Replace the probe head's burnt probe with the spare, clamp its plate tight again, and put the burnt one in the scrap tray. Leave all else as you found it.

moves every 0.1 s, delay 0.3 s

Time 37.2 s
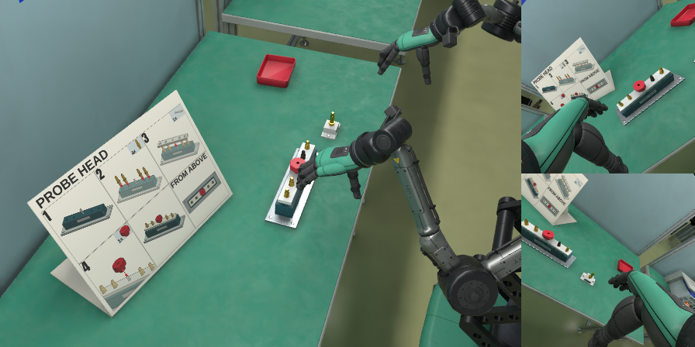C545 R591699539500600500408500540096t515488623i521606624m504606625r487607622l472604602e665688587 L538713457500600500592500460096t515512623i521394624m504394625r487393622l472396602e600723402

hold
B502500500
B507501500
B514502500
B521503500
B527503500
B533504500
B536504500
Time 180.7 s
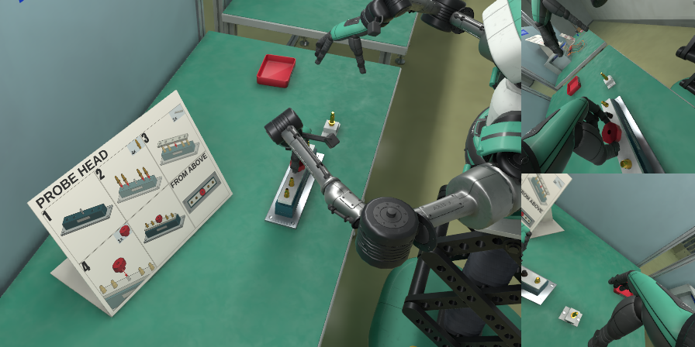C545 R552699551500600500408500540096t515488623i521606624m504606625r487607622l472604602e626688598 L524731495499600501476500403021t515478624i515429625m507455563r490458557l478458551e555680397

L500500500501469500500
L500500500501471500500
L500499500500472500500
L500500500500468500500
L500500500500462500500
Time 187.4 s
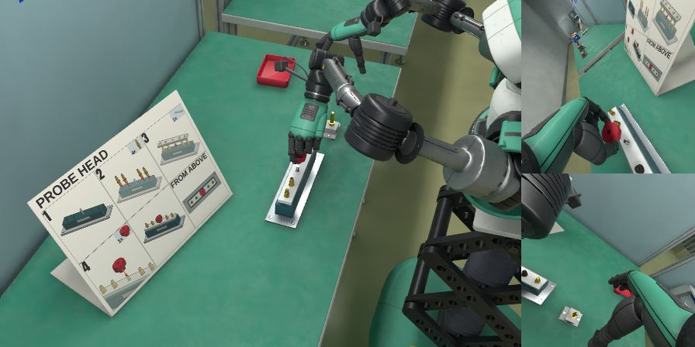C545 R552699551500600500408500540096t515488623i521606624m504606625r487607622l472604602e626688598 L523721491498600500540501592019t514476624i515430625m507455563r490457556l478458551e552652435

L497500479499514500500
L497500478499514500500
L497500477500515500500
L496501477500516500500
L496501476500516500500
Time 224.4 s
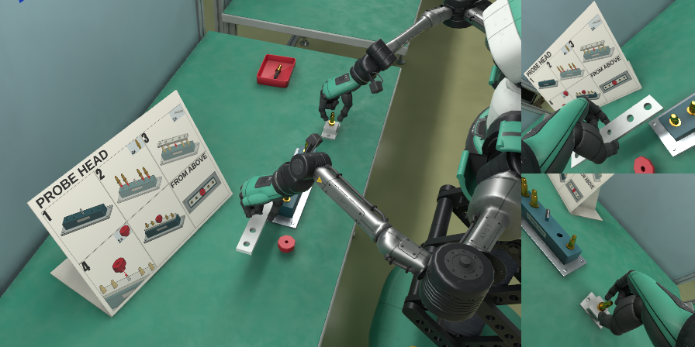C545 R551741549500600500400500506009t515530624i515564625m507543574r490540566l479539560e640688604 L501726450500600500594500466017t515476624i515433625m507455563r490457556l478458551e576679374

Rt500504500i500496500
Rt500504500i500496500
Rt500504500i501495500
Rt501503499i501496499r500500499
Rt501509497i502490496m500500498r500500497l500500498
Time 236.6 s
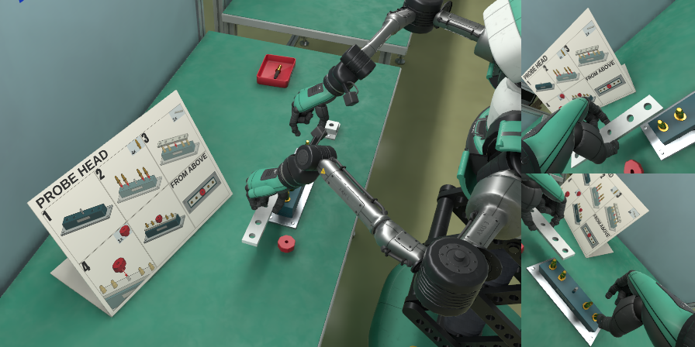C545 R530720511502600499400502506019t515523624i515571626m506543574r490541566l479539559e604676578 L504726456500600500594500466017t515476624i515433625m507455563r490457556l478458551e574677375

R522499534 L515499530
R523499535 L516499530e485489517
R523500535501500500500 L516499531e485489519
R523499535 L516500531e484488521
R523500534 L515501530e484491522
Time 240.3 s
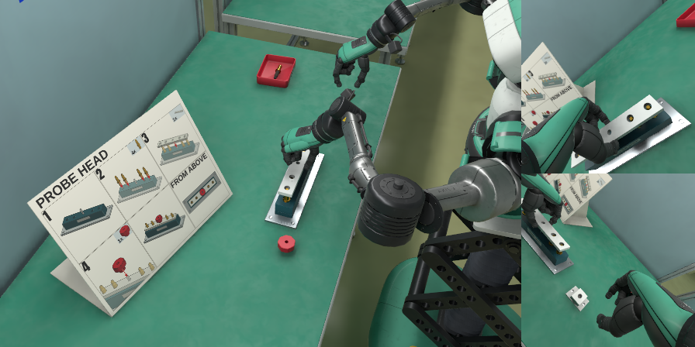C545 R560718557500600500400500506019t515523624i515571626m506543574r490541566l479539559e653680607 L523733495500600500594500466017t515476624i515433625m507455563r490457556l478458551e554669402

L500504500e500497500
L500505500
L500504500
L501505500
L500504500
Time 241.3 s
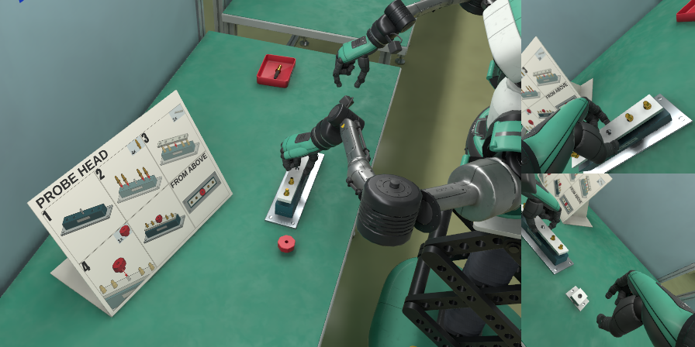C545 R560718557500600500400500506019t515523624i515571626m506543574r490541566l479539559e653679607 L523738495500600500594500466017t515476624i515433625m507455563r490457556l478458551e553670403

L500503500
L500502500
L500502500
hold
L500499500
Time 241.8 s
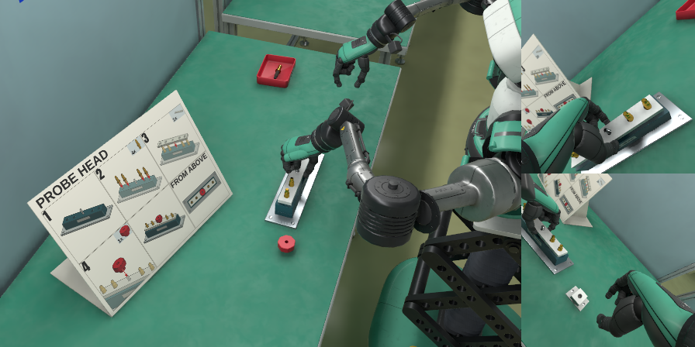C545 R560718557500600500400500506019t515523624i515571626m506543574r490541566l479539559e653679607 L523739495500600500594500466017t515476624i515433625m507455563r490457556l478458551e553670403

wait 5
L501500500t501481494i503518495
Lt500491498i501508498
Lt500501500i500499500
Lt500501500
Lt500502500i500499500
Lt500502500i500499500
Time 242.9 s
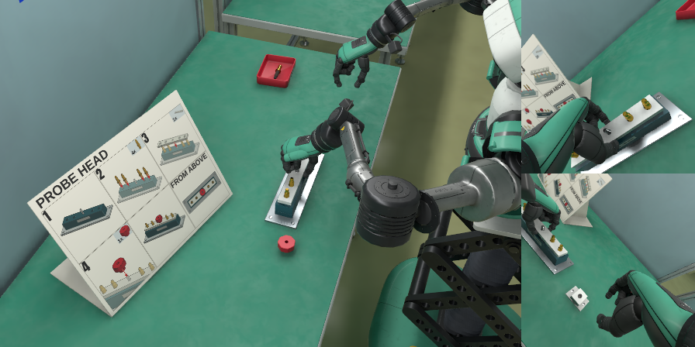C545 R560718557500600500400500506019t515523624i515571626m506543574r490541566l479539559e653679607 L524739495500600500594500466019t515477624i514431625m507455563r490457556l478458551e553670403

Lt500504500i500497500
Lt500509500i500490500m500501505r500500503l501502503
Lt500509500i500490500m500502507r500501503l500501503
Lm500501507r500502506l500502505
Lm499500506r500501503
Lr500500502
Lr500500502l501500502
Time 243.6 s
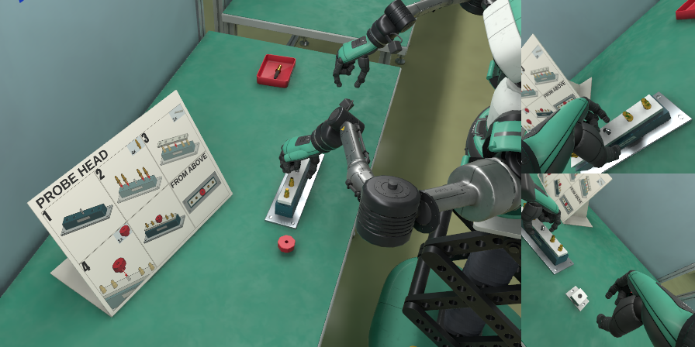C545 R560718557500600500400500506019t515523624i515571626m506543574r490541566l479539559e653679607 L524739495500600500594500466032t515486624i514421625m507457568r490458558l478459553e553670403

Lm500500501
Lr500500502l501500502
Lr500500502
Lr500500502l500500501
Ll500500501
L500497500r500501501
L500490500
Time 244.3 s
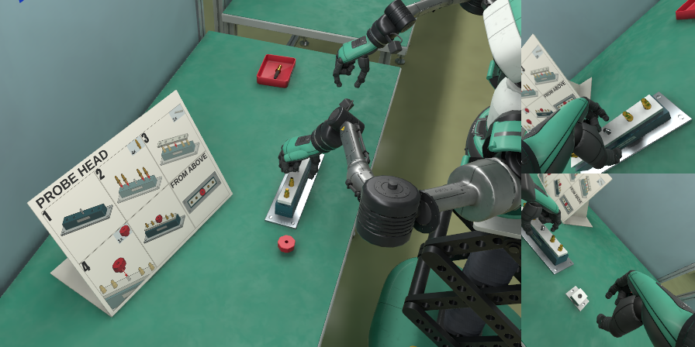C545 R560718557500600500400500506019t515523624i515571626m506543574r490541566l479539559e653679607 L524739495500600500594500466036t514488624i514419625m506457574r490459565l479461559e553670403

L499480500
L500472499
L500469494
L498472482
L495480469
L493489458e524505463
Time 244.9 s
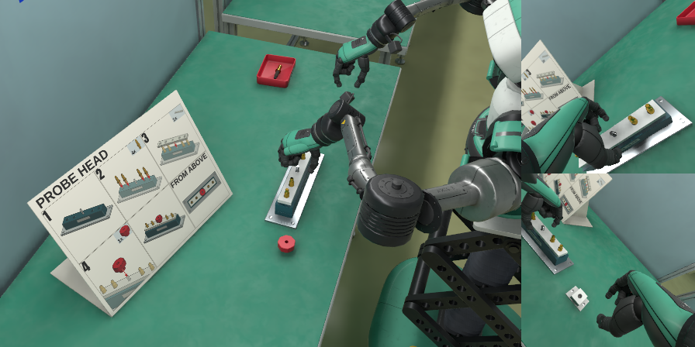C545 R560718557500600500400500506019t515523624i515571626m506543574r490541566l479539559e653679607 L523733495500600500594500466036t515488624i514419625m506457574r490460566l478461560e554668402

L492496452
L492499450
L491500448
L491501447
L491503447
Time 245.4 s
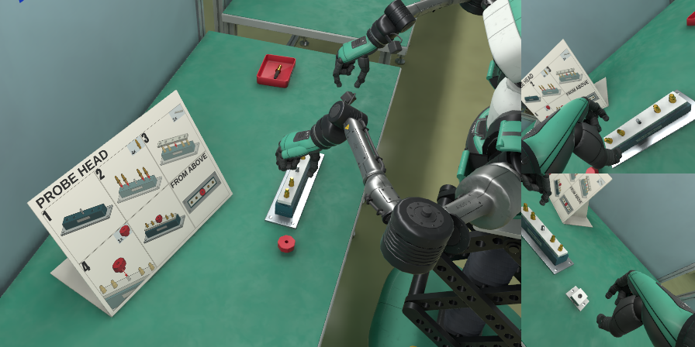C545 R560718557500600500400500506019t515523624i515571626m506543574r490541566l479539559e653679607 L521724479499600500594501466036t515488624i514419625m506457574r490460566l478461560e563670387

L492508450
L494515457500499500500
L496528471
L498536485
L499538495
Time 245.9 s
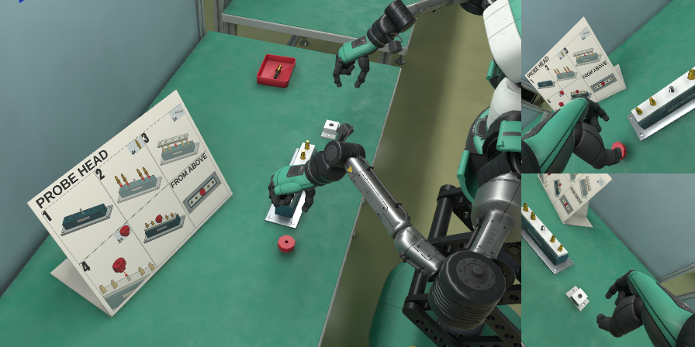C545 R560718557500600500400500506019t515523624i515571626m506543574r490541566l479539559e653679607 L516726451499600500594501466036t515488624i514419625m506457574r490460566l478461560e585683368

L500534499
L500529501
L500522500
L500511500500500500500
hold
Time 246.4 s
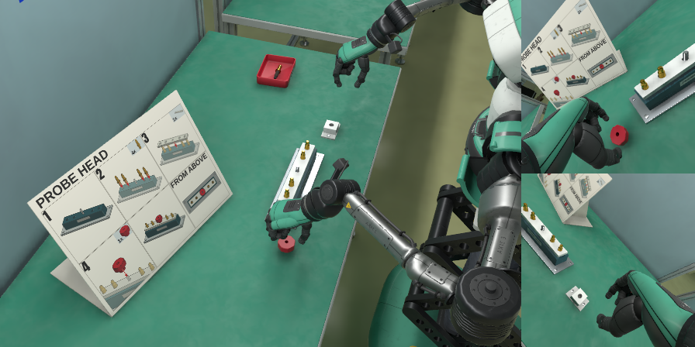C545 R560718557500600500400500506019t515523624i515571626m506543574r490541566l479539559e653679607 L515741445500600500594500467036t515488624i514419625m506457574r490460566l478461560e588685367

hold
L500500500
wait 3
L501499501t501499500i501501500
Lt501494500i501506500m500500499r500500499l500500499
Lt500498500i500502500m500500501r500499500l501500500
Lt500494500i500506500m501500500
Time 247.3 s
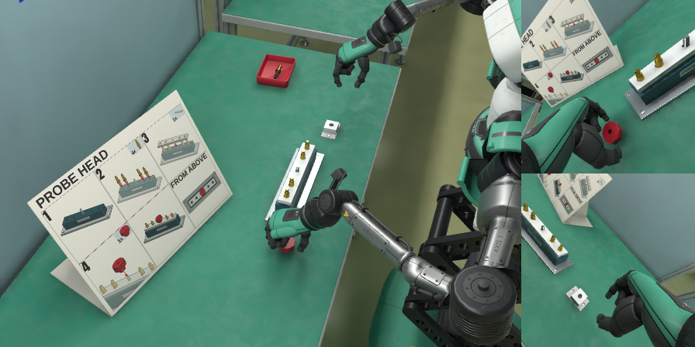C545 R560718557500600500400500506019t515523624i515571626m506543574r490541566l479539559e653679607 L515747445500600500594500467036t515488624i514419625m506457574r490460566l478461560e587685367

Lt500501500i500498500m500500501r500500501
hold
hold
Lt500495500i500505500
Lt500495500i500505500
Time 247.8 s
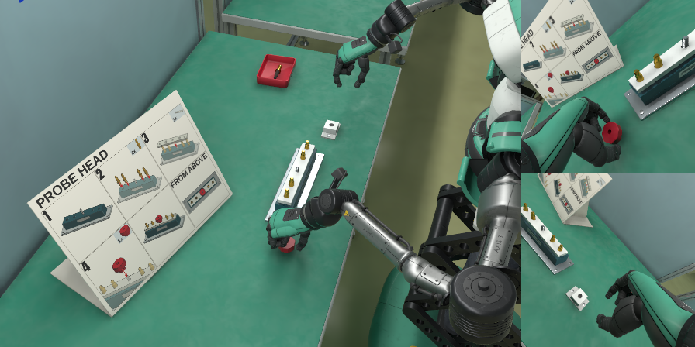C545 R560718557500600500400500506019t515523624i515571626m506543574r490541566l479539559e653679607 L515747445500600500594500467029t515484624i515423625m506457574r490460566l479461560e586685368

Lt500495500i500505500
Lt500496500i500504500
Li500504500
Lt500496500i500504500
Lt500498500m500500499
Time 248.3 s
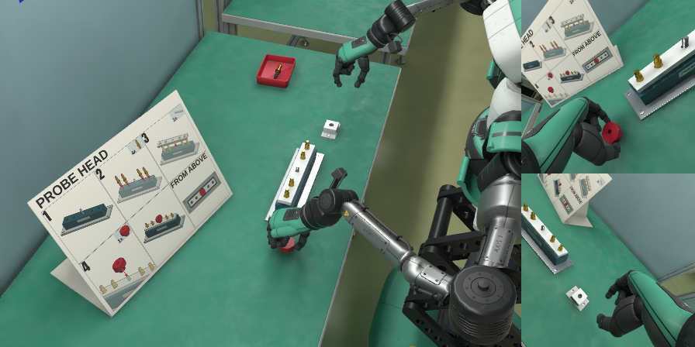C545 R560718557500600500400500506019t515523624i515571626m506543574r490541566l479539559e653679607 L515747445500600500594500467024t515480624i515426625m506457575r490460566l479461560e586685368

Lt501492499i501508499m500500497r500500498l500500498
L500500500t501487497i502513497m500500497r500500497
Lt501486497m500500497r500500497l500500497
Lt501485497i501515497m500500497r500500497
Lm500500497r500500497l501499498
Lm500500497r500500497l501499498
Li502515496m500500497r500500497l500499498
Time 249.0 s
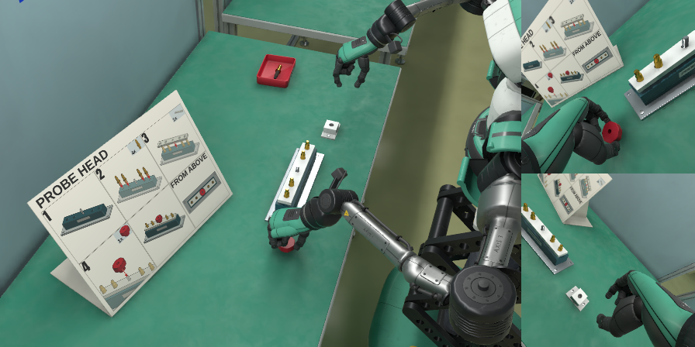C545 R560718557500600500400500506019t515523624i515571626m506543574r490541566l479539559e653679607 L515747445500600500594500467020t515478624i516429625m506457570r490460563l479461557e586685368

L500500500
L500499500m500500497r500499497l500500498
L500492500
L500483500m500499498l500499498
L500474501
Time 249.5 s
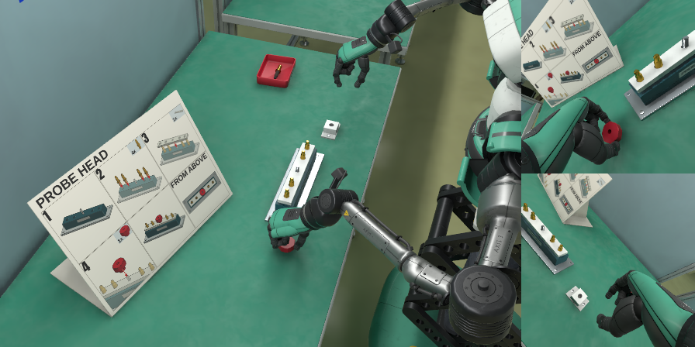C545 R560718557500600500400500506019t515523624i515571626m506543574r490541566l479539559e653679607 L515747446500600500594500467020t515478624i516430625m506457566r490460559l479459554e586685368

L500468501m500499499r500499499l500499499
L500463501
L501460502
L502460511r499499499
L503464521
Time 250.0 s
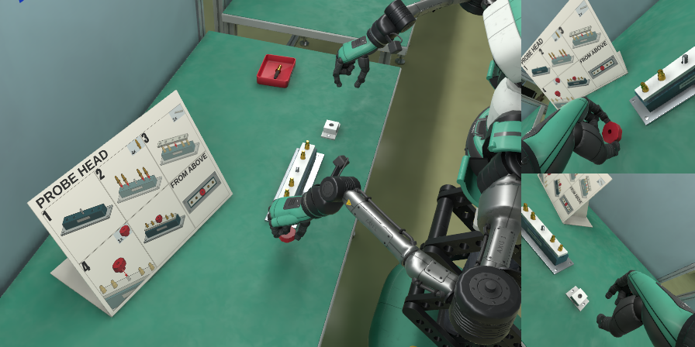C545 R560718557500600500400500506019t515523624i515571626m506543574r490541566l479539559e653679607 L515736446500600500594500467021t515478624i516430625m506455563r490459557l478458552e587685367

L505477535
Re499500500 L507490545e466478522
L509499551
L508499551
L509501550
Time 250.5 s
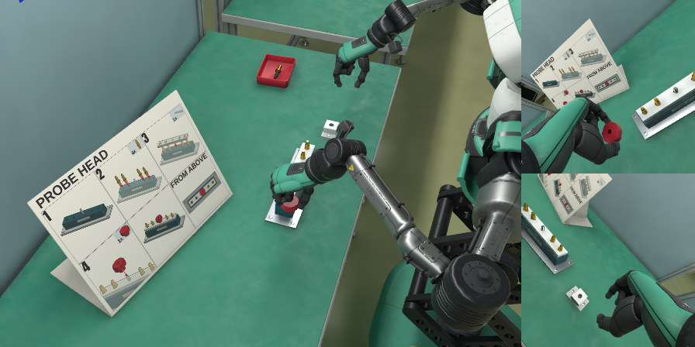C545 R560718557500600500400500506019t515523624i515571626m506543574r490541566l479539559e653679607 L517721456500600500594500467021t515478624i516430625m506455563r490458556l478458551e581681370

L508499548
L508499545e474481536
L508500542
L507504536
L505508529
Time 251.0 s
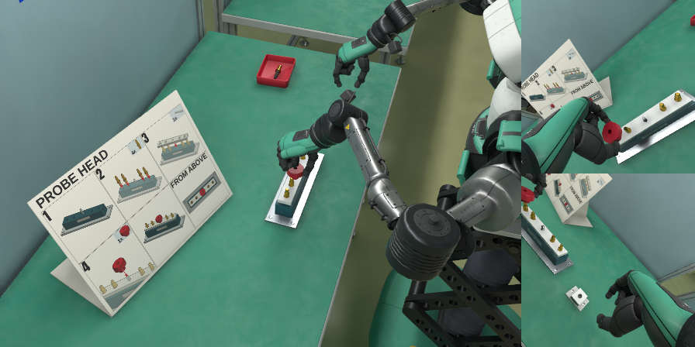C545 R560718557500600500400500506019t515523624i515571626m506543574r490541566l479539559e653679607 L521720481500600500594500467021t515478624i516430625m506455563r490458556l478458551e564670386

L503514517
L501516506
L501512500
hold
L500500500
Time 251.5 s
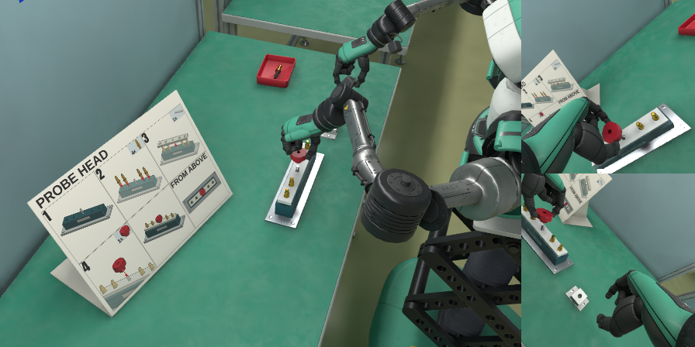C545 R560718557500600500400500506019t515523624i515571626m506543574r490541566l479539559e653680607 L523726495500600500594500467021t515478624i516430625m506455563r490458556l478458551e555666402

L500500500
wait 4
L500500500
L500501499
hold
L500502499
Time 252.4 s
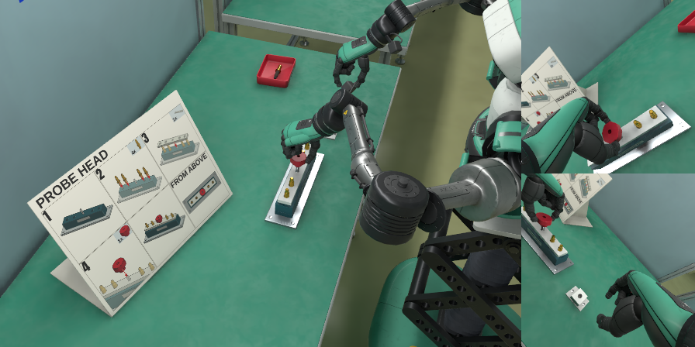C545 R560718557500600500400500506019t515523624i515571626m506543574r490541566l479539559e653680607 L523727495500600500594500467021t515478624i516430625m506455563r490458556l478458551e555666402

L500502500
L500502500
L500502500
L500503500
L501503500
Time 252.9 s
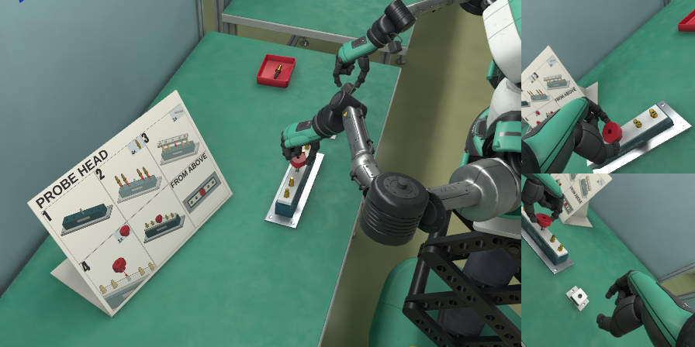C545 R560718557500600500400500506019t515523624i515571626m506543574r490541566l479539559e653680607 L523728495500600500594500467021t515478624i516430625m506455563r490458556l478458551e555667401

L501502500
L501502500
L500502500
L500502500
L500502500
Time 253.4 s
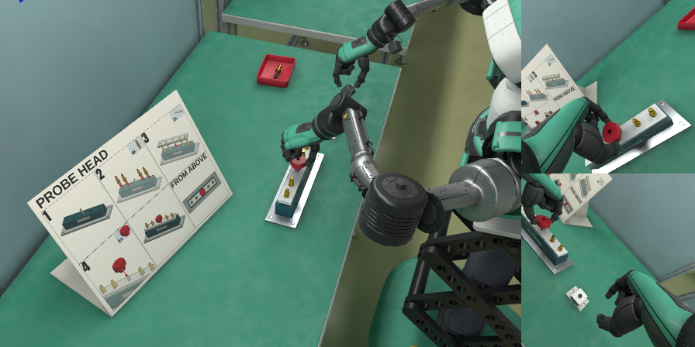C545 R560718557500600500400500506019t515523624i515571626m506543574r490541566l479539559e653680607 L523729495500600500594500467021t515478624i516430625m506455563r490458556l478458551e554668402

L500503500e501497500
hold
L500501500
hold
L501502500
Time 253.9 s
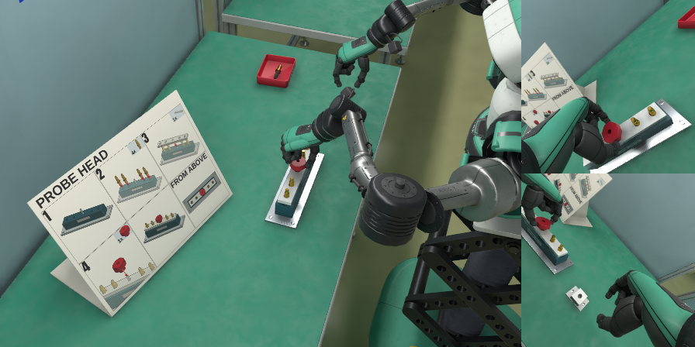C545 R560718557500600500400500506019t515523624i515571626m506543574r490541566l479539559e653680607 L523731495500600500594500467021t515478624i516430625m506455563r490458556l478458551e554668402

L500500500
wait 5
Lt501493499i501507499m500500501r500500501l500500501
Lt500504500i500496500m500500502r500501502
Lt500505500i500495500m500500503r500501502l500501502
Li499496500m500500503r500500502l501501502
Lt502502500r500500502
Li498500500m500500502r500500502l501500502
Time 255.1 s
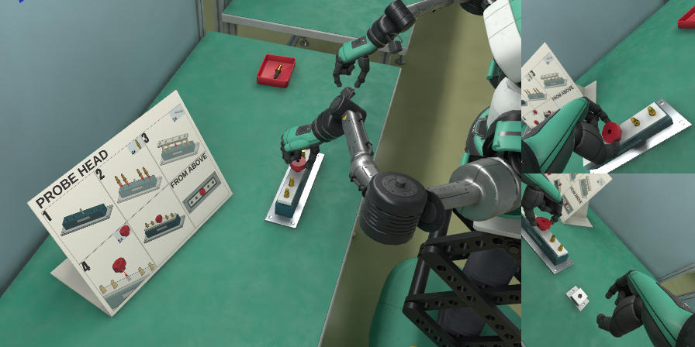C545 R560718557500600500400500506019t515523624i515571626m506543574r490541566l479539559e653679607 L523731495500600500594500467024t515480624i516428625m506455565r490458557l478458552e554667402

Lt502499500i499501500
Lt501494500i500506500r500500501
Lt500488499i501512499m500500501
Lt500484497i502516497r500500501l500500501
Lt497486497m500500501
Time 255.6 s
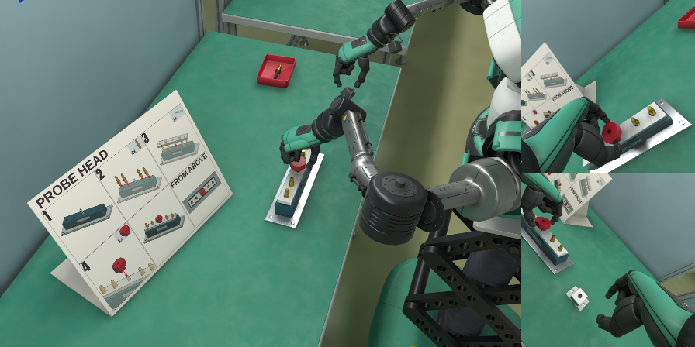C545 R560718557500600500400500506019t515523624i515571626m506543574r490541566l479539559e653679607 L523731495500600500594500467027t517482624i514426625m506456568r490459560l479459555e554667402

Lt496486497i503514496m500500501
Lt495486497i504514496
Lt495485497i506515496m500500501
Lt494484497i506515496
Lt494482498i505516497
Lt496481498i504517496
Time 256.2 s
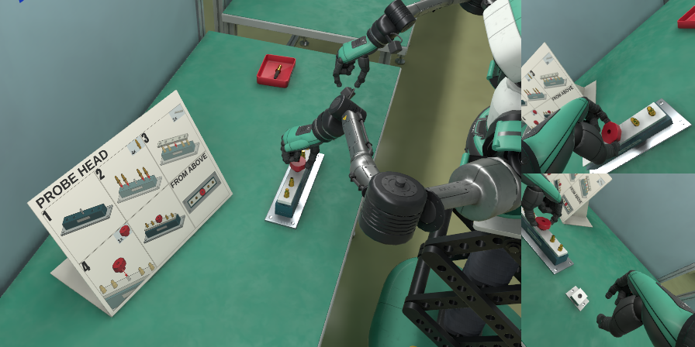C545 R560718557500600500400500506019t515523624i515571626m506543574r490541566l479539559e653679607 L523731495500600500594500467021t514478624i516430625m506456569r490459561l478459556e554667402

Lt498481498i502517496
Lt500481498i499517496
Lt496497500i503503500
Lt496501500i504499500
Lt497502500i504498500
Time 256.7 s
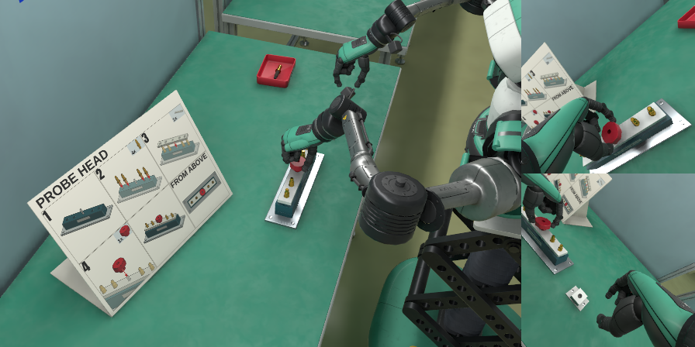C545 R560718557500600500400500506019t515523624i515571626m506543574r490541566l479539559e653679607 L523731495500600500594500467014t501474624i530434625m506456570r490459561l478459556e554667402

Lt502504500i499495500m500500501r500501501
Lt510508500i490492500
Lt517508500i483492500
Lt518506500i483495500
Lt511500499i489501499
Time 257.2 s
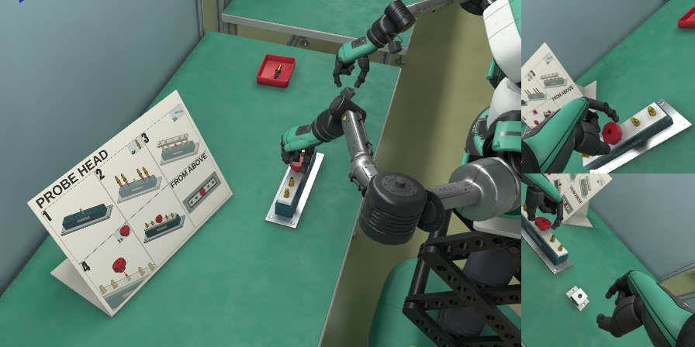C545 R560718557500600500400500506019t515523624i515571626m506543574r490541566l479539559e653679607 L523731495500600500594500467015t496474625i535433626m506456570r490459562l478459556e554667402

Lt505492499i496509499
Lt501486498i501515498
Lt498485498i503515498
Lt497486497i503514497
Lt496486497
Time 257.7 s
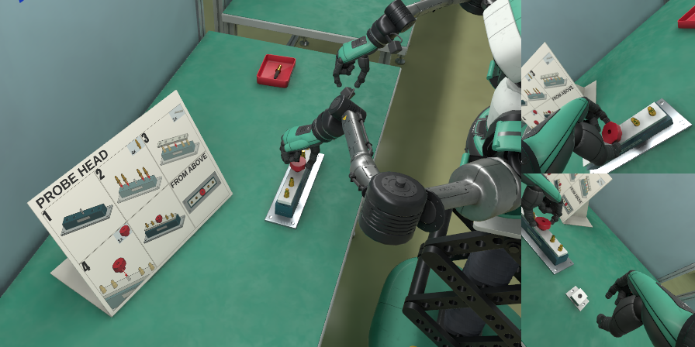C545 R560718557500600500400500506019t515523624i515571626m506543574r490541566l479539559e653679607 L523731495500600500594500467023t516480624i514428625m506456570r490460562l478459556e554667402

Lt496485497i504514496
Lt495484497i505515496
Lt495483497i506515496
Lt496482498i505516496
Lt498481498i503517496
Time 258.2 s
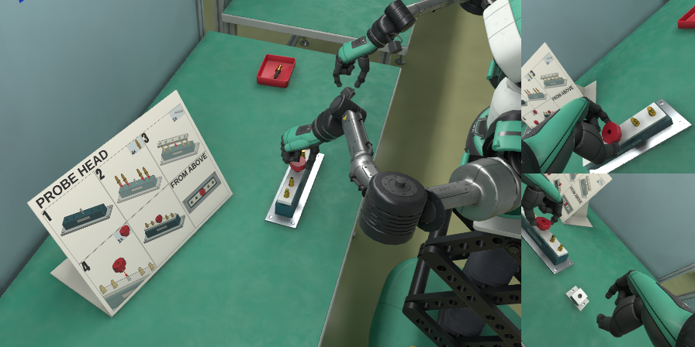C545 R560718557500600500400500506019t515523624i515571626m506543574r490541566l479539559e653679607 L523731495500600500594500467020t511478624i518430625m506456570r490460562l478459556e554667402

Lt500482498
Lt496496500i504503500
Lt496499500i504500500
Lt495501500i504498500
Lt499503500i501497500
